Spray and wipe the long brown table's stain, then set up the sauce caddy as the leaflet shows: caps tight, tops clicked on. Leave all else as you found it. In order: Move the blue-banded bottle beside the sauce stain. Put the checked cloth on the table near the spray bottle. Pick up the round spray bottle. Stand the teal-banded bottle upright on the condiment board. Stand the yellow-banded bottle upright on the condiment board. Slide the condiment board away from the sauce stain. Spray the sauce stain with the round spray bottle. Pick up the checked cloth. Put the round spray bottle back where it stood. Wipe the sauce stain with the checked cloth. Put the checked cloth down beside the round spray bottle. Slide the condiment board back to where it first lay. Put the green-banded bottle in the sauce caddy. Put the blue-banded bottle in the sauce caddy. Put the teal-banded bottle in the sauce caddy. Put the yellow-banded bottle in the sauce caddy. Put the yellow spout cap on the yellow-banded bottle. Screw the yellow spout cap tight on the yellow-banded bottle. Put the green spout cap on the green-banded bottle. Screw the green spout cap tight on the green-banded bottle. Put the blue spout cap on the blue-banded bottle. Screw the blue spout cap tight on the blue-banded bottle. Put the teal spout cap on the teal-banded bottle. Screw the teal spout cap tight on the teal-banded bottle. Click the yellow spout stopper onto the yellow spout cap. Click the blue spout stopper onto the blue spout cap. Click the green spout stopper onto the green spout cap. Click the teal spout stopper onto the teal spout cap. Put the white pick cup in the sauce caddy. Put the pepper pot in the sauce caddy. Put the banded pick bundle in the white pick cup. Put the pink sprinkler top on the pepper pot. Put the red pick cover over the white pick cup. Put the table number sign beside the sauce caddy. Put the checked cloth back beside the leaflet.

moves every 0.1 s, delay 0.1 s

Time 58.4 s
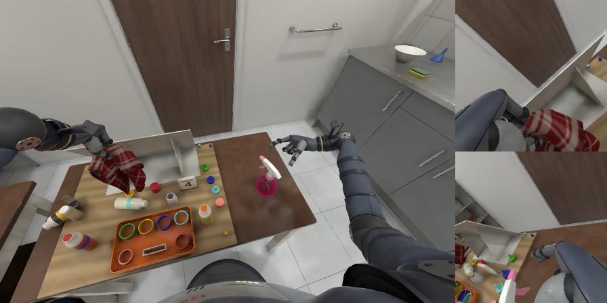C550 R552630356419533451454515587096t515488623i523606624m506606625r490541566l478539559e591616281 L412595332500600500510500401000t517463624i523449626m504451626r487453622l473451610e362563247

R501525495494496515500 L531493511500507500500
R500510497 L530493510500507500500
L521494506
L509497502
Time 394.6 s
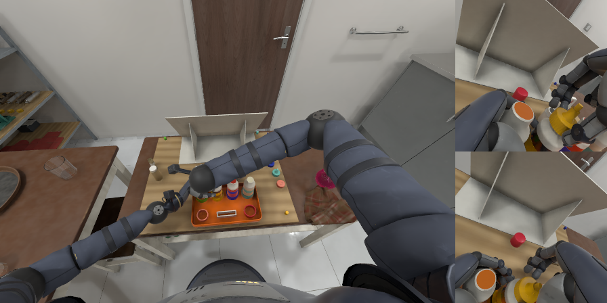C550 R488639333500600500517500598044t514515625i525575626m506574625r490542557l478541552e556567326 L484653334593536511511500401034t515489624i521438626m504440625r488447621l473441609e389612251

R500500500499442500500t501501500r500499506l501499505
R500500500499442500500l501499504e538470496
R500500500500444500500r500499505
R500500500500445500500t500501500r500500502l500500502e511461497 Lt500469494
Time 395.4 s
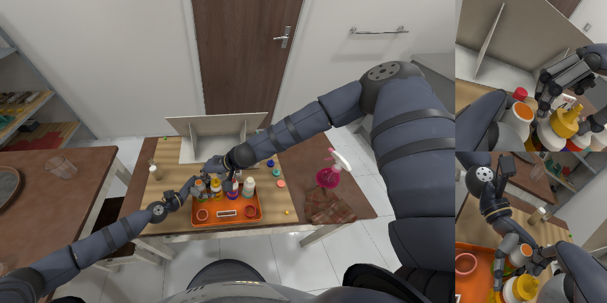C550 R487639332500600500406500534047t515515624i524578626m506577625r490540566l478539559e572541325 L484653334593536511511500401034t515489624i521439625m504440625r488447621l473441609e389612251

R501500501500486500500
R500500501500486500500
R500500501500486500500
R499499501500486500500e481489499
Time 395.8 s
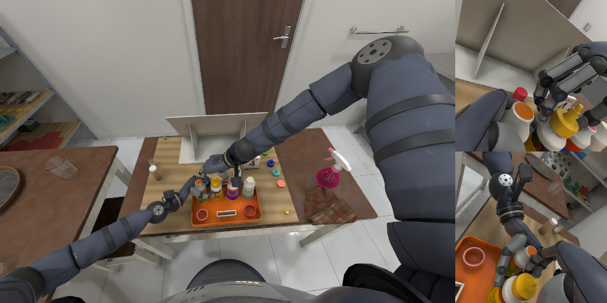C550 R487639332500600500401500513047t515515624i524578626m506577625r490540566l478539560e563531324 L484653334593536511511500401034t515489624i521439625m504440625r488447621l473441609e389612251

R499499501500485500500e490497500 Lt501469495i499519492l500501500
R501501500500483500500
R502502499499482499500e497504501
R501500500500482500500
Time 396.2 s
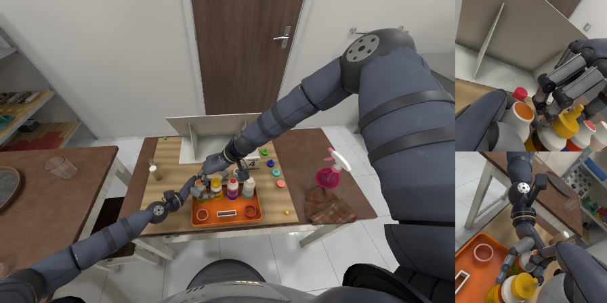C550 R487639332500600500401500489047t515515624i524578626m506577625r490540566l478539560e558529324 L484653334593536511511500401034t515489625i522439625m504440625r488447621l472441609e390612250

R500500500500482500500e499507502
R500500500500482500500 Lt502469494m501509496l501502499
R499500499500472500500e499518504
R498500499500457500500e499532506
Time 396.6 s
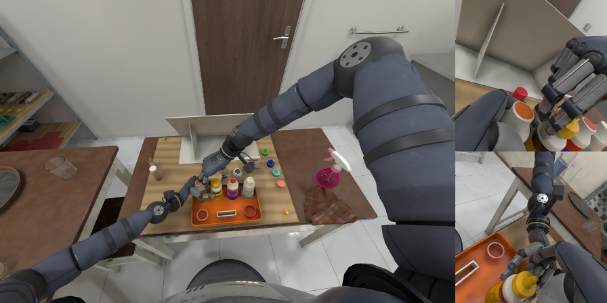C550 R487639332500600500408500461047t515515624i524578626m506577625r490540566l478539560e557532325 L484653334593536510511500401034t515489625i522439625m504440625r488447621l473441609e390613250

R501501501500462500500e498530505
R502501502500481499500 Ll500500501
hold
Rt500501500i500499500m500499500
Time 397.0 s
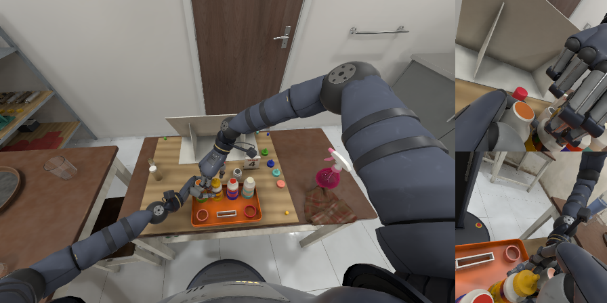C550 R487639332500600500432500427047t515515624i524578626m506577625r490540566l478539560e556542326 L484653334593536510511500401034t515489625i522439625m505440625r488447621l473441609e390612250

Rt500505500i500495500m500495500e504503500 Ll501503499
R500500500
Rt500505500i500494500m500495500
Rt500504500i500494500m500495500
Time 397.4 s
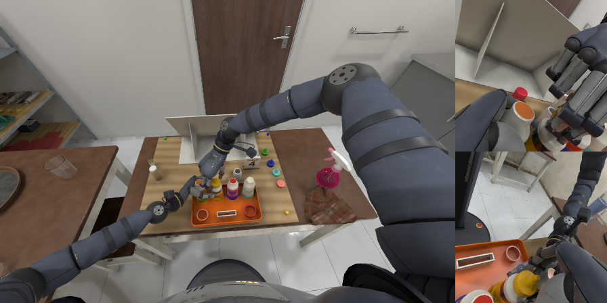C550 R487639332500600500432500427039t515519625i524574626m506573625r490540566l478539560e557542327 L484653334593536511511500401034t515489625i522439625m505440625r488447621l473442609e389612250

Rt500504500i500497500m500495500
Rt500504500i500500499m500495500
Rt500505500m500495500
Rt500501500m500495500
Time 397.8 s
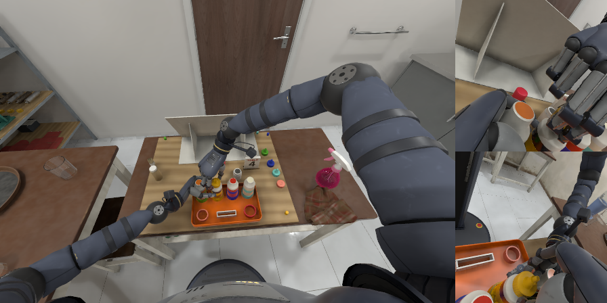C550 R487639332500600500432501427031t515524625i524572625m506567626r490540566l478539560e557542327 L484653334593536511511500401034t515489625i522439625m505440625r488447621l473442609e389612250

Rt500506499i499495500m500497499r500500499e504503500
Rt501517495i499490498m500493496r500500497l500500498
Rt502521494i499490498m500491496l501500497
Rr500500497 Lt502469494l500501500
Rt503520494i499489498m500490497r500500497l501501497
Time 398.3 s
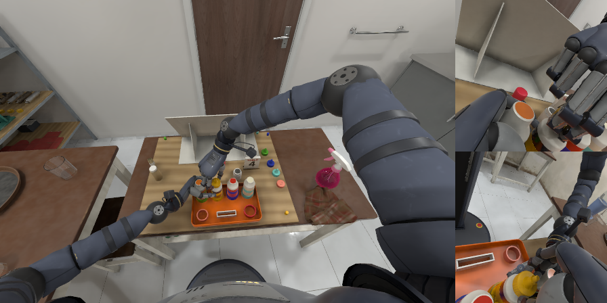C550 R487639332500600500432501427027t515526624i524571625m506566625r490540564l479539558e558543327 L484653334593536511511500401034t515489625i522439625m505440625r488447621l473442609e389612250

Rt503521494i499488498m500490496r500500497
Rm500489496r500500497l500500498
R500500500500514500500t503522493i498488497r500501497l500500498e517502499
R500500500500537500500l500500498
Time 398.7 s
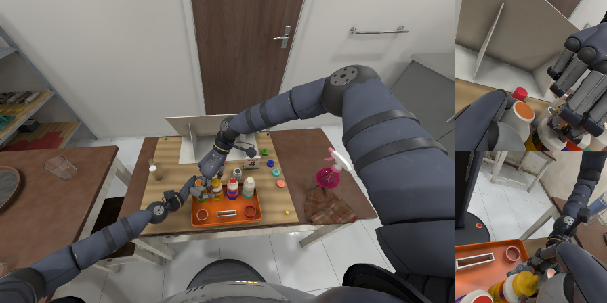C550 R487639332500600500432500427026t515526624i525570626m506565625r490540560l479540555e558543327 L484653334593536511511500401034t515489625i522439625m505440625r488447621l473442609e389612250

R501500500500552501500t503524492i498487496r500501497l500501498
R500500500500556501500t504527491i498486496m499488495l500501498
R499500500500547501500t504528490r500501498
R499500500500532500500l500501499
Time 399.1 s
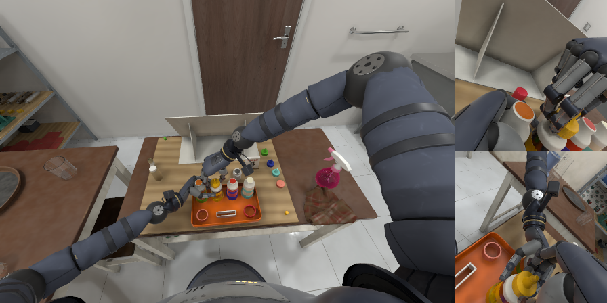C550 R487639332500600500401500484026t515526624i524569625m506564625r490541557l478541552e564535325 L483653334593536511511500401034t515489625i522439625m505440625r488447621l473442609e389612250

R499499501500523500500r500502499e486485497
R500500501500520500500 Lt504469494
R500500501501519500500e493495499
R499500500501520500500
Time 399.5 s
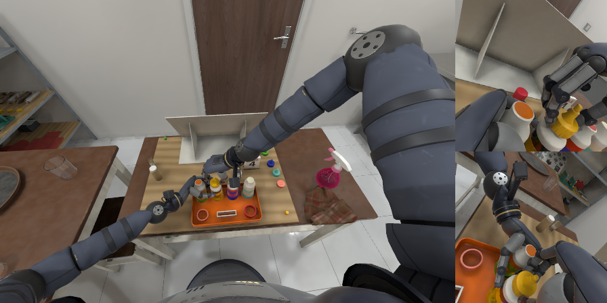C550 R488639332500600499403500525026t515526624i524569625m506564625r490543556l478542551e559527323 L483653334593536510511500401034t515489625i522439625m505440625r488447621l473441609e390613250

R498500500500532500500e499507502
R498500501500546501500e508524506
R500500501500554500500e513545509
R501500500500556499500e509561509
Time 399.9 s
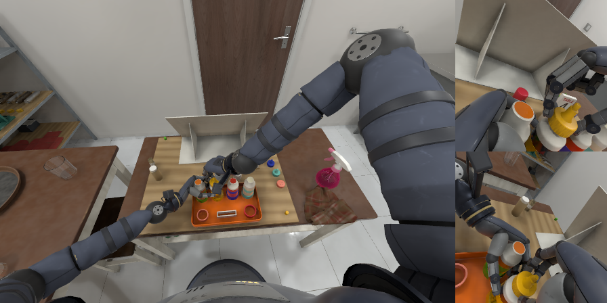C550 R488639333499600500425500566026t514526624i524569625m506564625r490543556l478542551e559531325 L483653334593536511511500401034t516488625i522438625m505440625r488448621l473442609e390612250

R501501500500557499500
R500501500500557500500
R498500500501556500500
R498501500500556499500t506529490m500490496e463531497
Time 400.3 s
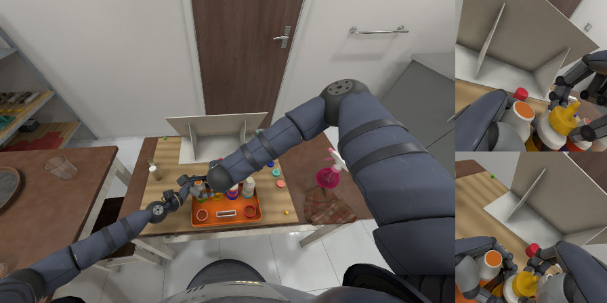C550 R488639332499600500499500600026t514526624i524569625m506564625r490543556l478542551e557552327 L483653334593536511512500401034t517488625i522438626m505440625r488448621l473442609e389612250

R499501500500557499500
R499500500500556500500t506525492i498488497m500491496e473526494 Lt499471494i497521491l501501500
R499500500500538500500t502511498i499495499m500496499
Rt499500500i500501500m500501500
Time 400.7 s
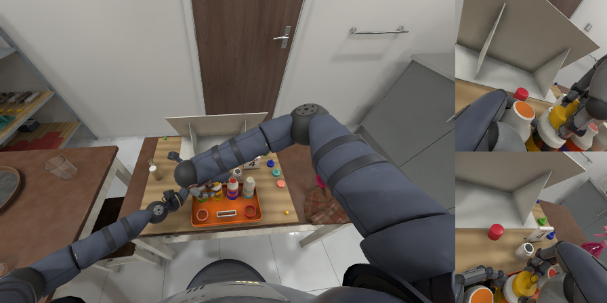C550 R489639332500600500573500569026t514526624i524569625m506564625r490543556l478542551e544564325 L483653334593536511512500401034t518487625i521437626m504440625r488448621l474442609e389612251

R499500501500485500500t499498500i500502500m500502500 Lt499471494i501519492
R499501501500459501500t500498500i500503500m500503500
R500501501500446501500t500497500i500504500m500504500e527473506
R500500501500444500500t501491500i500509500m500512500r500498504l501498502e535480504
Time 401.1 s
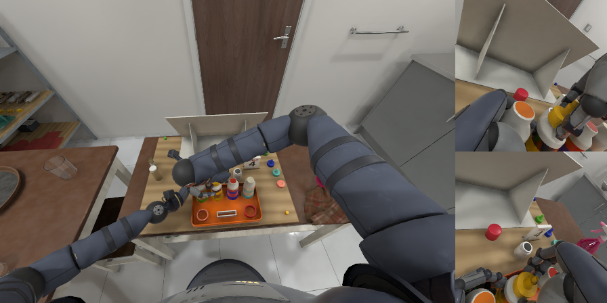C550 R488640332500600500562500579031t513523624i524571625m506566625r490543556l478542551e546563326 L483653334593536511512500401033t517487625i518438625m504440625r488448621l474442609e390612250

R499500500500444500500t501491499i500505500m501513500l500499503e548495501
R499500500500444500500t501494499m501508500r500498507l500498506 Lt500471494i501518493l499501499
R500500500500443500500t501500500m500501500
R499499500500443501500l500500502
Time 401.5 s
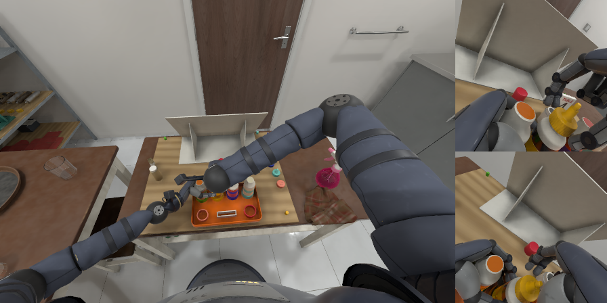C550 R488640333500600500483500599050t514514624i524578625m506579625r490541560l478540555e563557327 L484653334593536511511500401033t516488625i518438625m504440625r488447621l474442609e390613250

R499500499499444501500m500499500r500500502l501500502e527471495
R499500500499446501500r500500502
R499499501500456501500e490459498
R499499501500469501500r500500501l500500501 Lr500502499l499500500e498498504
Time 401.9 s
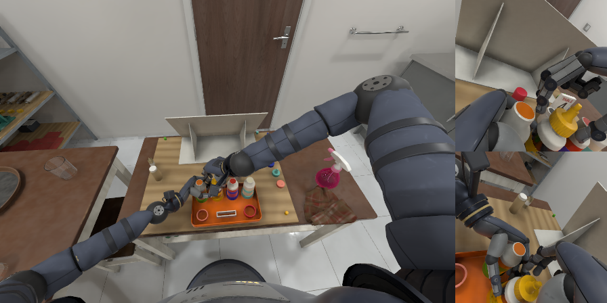C550 R487640332501600500416501554048t515515624i524578625m506578625r490540565l479539558e573545325 L484653334593536511511500401033t515487624i519438625m504440625r488447621l473442609e390613249

R499500501499476501500
R499500500499478501500
R499499500500479501500
R499499501500479500500e481490499
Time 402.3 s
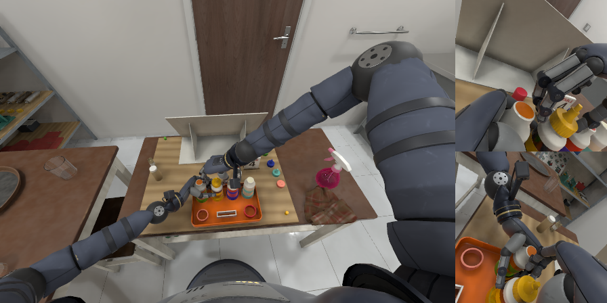C550 R487640332500600500401500516048t515515624i524578625m506578625r490540565l479539559e564532324 L484653334593536511511500401033t515487624i519439625m505440625r488447621l472442609e390612250

R500500500500480499500
R503501499499479499500e494503501
R502500500500480500500e498505501
R500500500500481500500e499509502 Le500500502
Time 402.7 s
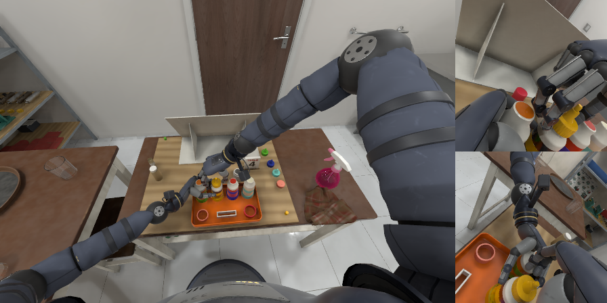C550 R487640332500600500401500486048t515515624i524578625m506578625r490540565l479539559e558530324 L484653334593536511511500401033t515487624i519439625m505440625r488448621l472442609e390613250

R499500500500480500500
R499500499500468500500e498521505
R499500498500455500500e499533506
R502501501500465500500
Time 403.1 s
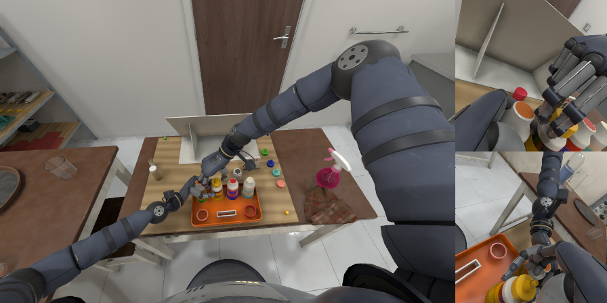C550 R487640332499600500413499451048t515515624i524578625m506578625r490540565l479539559e557535326 L484653334593536511511500401033t515487624i519439625m505440625r488448621l472442609e390612250

hold
R500500500500497500500e501503500
Rt500503500i500498500m500498500
Rt500505500i500495500m500495500
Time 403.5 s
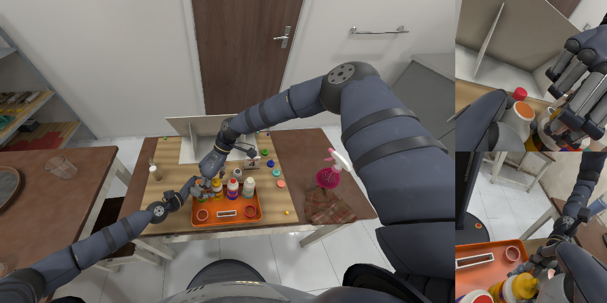C550 R487640332499600500432500427048t515515624i524578625m506578625r490540565l479539559e556542327 L484653334593536511511500401033t515487624i519439625m505440625r488448621l472442609e390612250

Re503502500
R500499500t500504500i500495500m500495500
Rt500504500i500495500m500495500
Rt500504500i500495500m500495500
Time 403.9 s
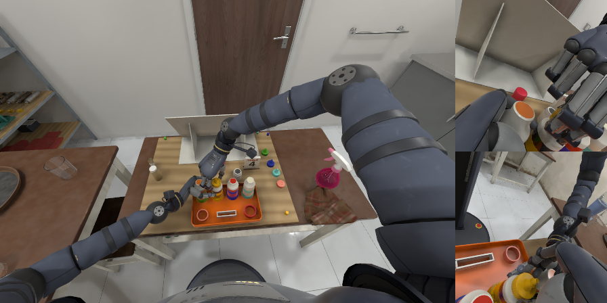C550 R487640332499600500432500427038t515520624i524573625m506573625r490540565l479539559e557543327 L484653334593536511511500401033t515487624i519439625m505440625r488448621l472442609e390612250

Rt500499500i500495500m500495500
Ri500495500m500495500
Ri499500500m500495500 Li502518493m500511495r500501500l499500500
Rm500495500
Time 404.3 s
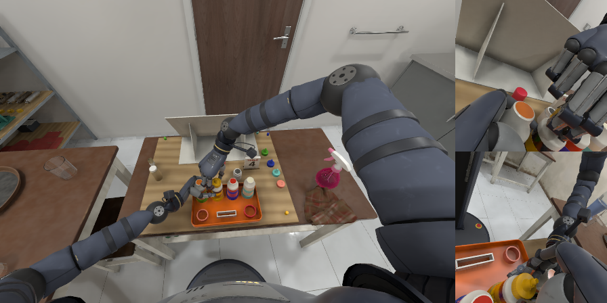C550 R487640332499600500432500427032t515520625i524567626m506566625r490540565l479539559e557543327 L484653334593536511511500401033t515487624i519439625m505440625r488448621l472442609e390612250

Rm500495500e504503500
Rt500501500m500495500 Lt501476496i499513495m500508496r500499500l500501500
Rm500495500 Lt501482498i498509497m500507497r500498501
Rm500495500 Lt500488499i498505499m500504499
